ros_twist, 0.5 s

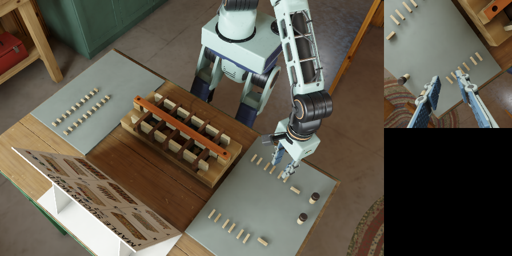R 398 408 127, 0 -1 -100, -42 -91 1, 36. Base. Camera 935 483 999, -46 -34 -82, -61 79 1

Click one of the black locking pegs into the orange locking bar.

twist: {linear: {x: -0.031, y: 0.201, z: -0.046}, angular: {x: -0.01, y: 0.00, z: 0.72}}
gripper: {position: 0.036}
cmd_vel: {linear: {x: 0.000, y: 0.000}, angular: {z: 0.000}}
